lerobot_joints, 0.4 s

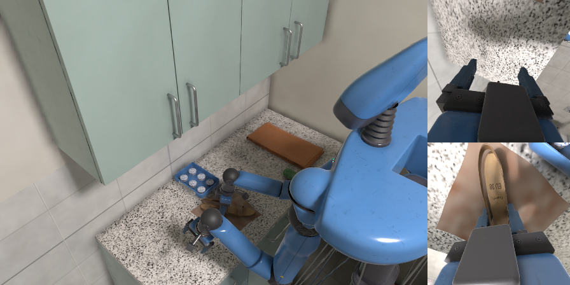R joints -29 25 73 2 -88 -9, 560 54 922, 15 12 -98, 61 -79 0, 40. L joints 20 2 131 7 -111 -106, 457 323 1068, 40 2 -92, -92 0 -40, 94. Torso joints 776. Camera -166 847 2271, 52 -54 -66, -74 -68 -3
{"right_j1.pos": -28.7, "right_j2.pos": 25.4, "right_j3.pos": 73.4, "right_j4.pos": 1.7, "right_j5.pos": -87.9, "right_j6.pos": -9.1, "right_grip.pos": 42, "left_j1.pos": 19.8, "left_j2.pos": 2.1, "left_j3.pos": 131.5, "left_j4.pos": 7.3, "left_j5.pos": -110.8, "left_j6.pos": -105.7, "left_grip.pos": 100, "t1.pos": 776.3}

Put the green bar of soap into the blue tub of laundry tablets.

{"right_j1.pos": -28.7, "right_j2.pos": 25.2, "right_j3.pos": 73.7, "right_j4.pos": 1.7, "right_j5.pos": -88.0, "right_j6.pos": -9.1, "right_grip.pos": 89, "left_j1.pos": 19.8, "left_j2.pos": 2.1, "left_j3.pos": 131.5, "left_j4.pos": 7.2, "left_j5.pos": -110.8, "left_j6.pos": -105.7, "left_grip.pos": 100, "t1.pos": 776.4}
